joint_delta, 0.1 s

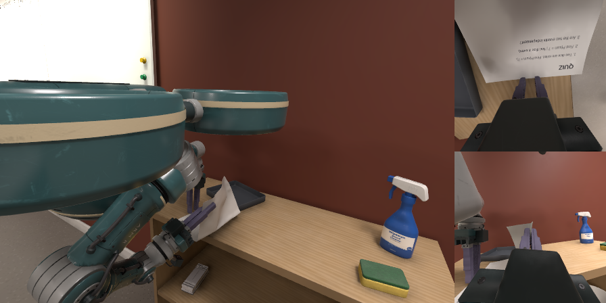R joints -62 -6 -20 118 11 62 -21, 192 -162 127, 88 -25 39, -20 -97 -17, 2. L joints 73 7 -84 91 72 -96 -19, 307 -1 13, 1 5 -100, -98 19 0, 19. Torso joints 562. Camera -303 -513 459, 82 50 -27, 53 -85 3

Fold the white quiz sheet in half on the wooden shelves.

R488486496514418462406498 L497501495498497501500500
